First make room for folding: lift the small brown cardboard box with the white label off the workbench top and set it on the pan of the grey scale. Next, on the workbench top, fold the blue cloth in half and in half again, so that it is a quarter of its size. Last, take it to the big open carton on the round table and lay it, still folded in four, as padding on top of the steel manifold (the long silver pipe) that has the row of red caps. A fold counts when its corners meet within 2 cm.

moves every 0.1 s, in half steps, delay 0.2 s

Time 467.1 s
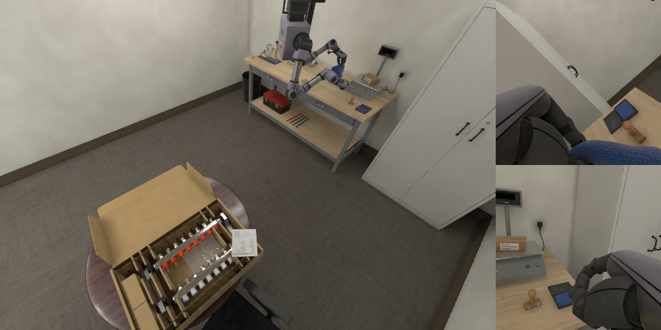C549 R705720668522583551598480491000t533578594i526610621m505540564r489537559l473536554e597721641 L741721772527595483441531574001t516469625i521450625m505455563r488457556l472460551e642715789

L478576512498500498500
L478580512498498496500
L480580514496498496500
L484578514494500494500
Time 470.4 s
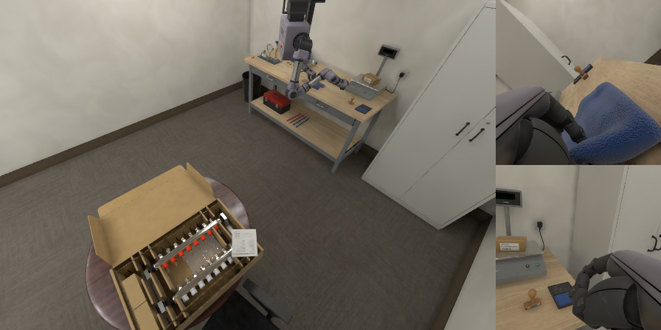C549 R705720668522583551598480491000t533578594i526610621m505540564r489537559l473536554e597721641 L695786822535590474442542570012t515474624i522437626m505457569r489459561l473461556e606707827

L498492502m500499501
L496488504i500502500
L496478506
L498452500506498506500i500501500
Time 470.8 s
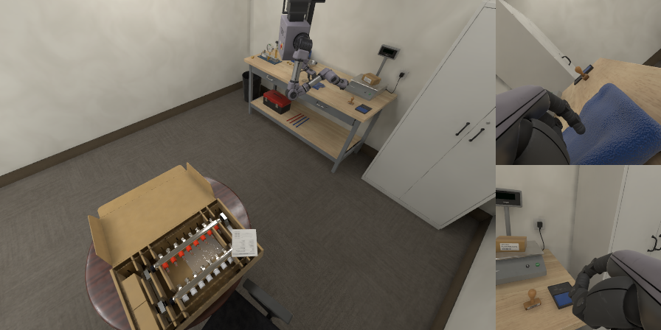C549 R705720668522583551598480491000t533578594i526610621m505540564r489537559l473536554e597721641 L695784822535590474442542570033t515486624i523420626m505457574r489460566l473462559e605707828

L504428490510498512500
L514432460514498516500
L523448432514500518500
L529468412514498518500
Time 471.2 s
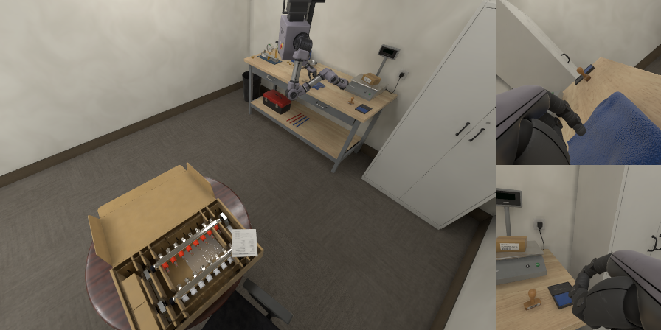C549 R705720668522583551598480491000t533578594i526610621m505540564r489537559l473536554e597721641 L695776822531592478440537571032t515486624i523422626m505456574r489460566l473462560e599702833

L531480410512498516500
L531486410512498514500
L529488414512498514500
L519492446510498510500
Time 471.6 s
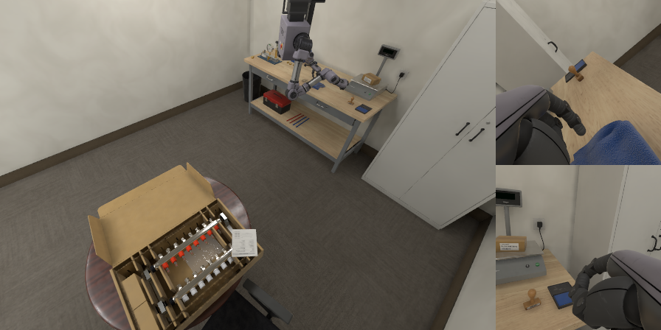C549 R705720668522583551598480491000t533578594i526610621m505540564r489537559l473536554e597721641 L700768807520597487436523574032t515486624i523422626m505456574r489460566l473462560e598710824

hold
L500500502
hold
L500502498500500502500t500499500i500502500
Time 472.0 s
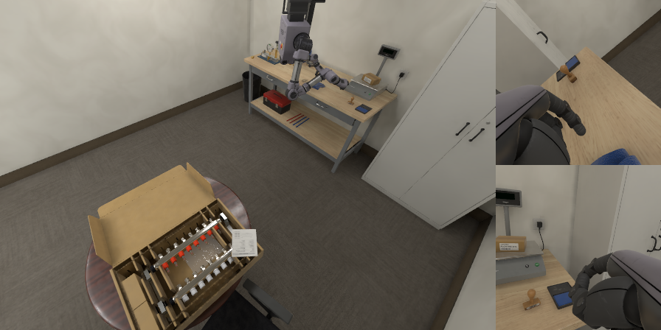C549 R705720668522583551598480491000t533578594i526610621m505540564r489537559l473536554e597721641 L703766795513599494434513574032t515486624i523422626m505456574r489460566l473462560e603718809

L502506494510500510500t499500500i500501500
L502512490520500520500t500495500i500505500m500500499r500500499
L504514484524500526500t500499500i500501500m500501500
L504514486526500528500i500501500m500501500
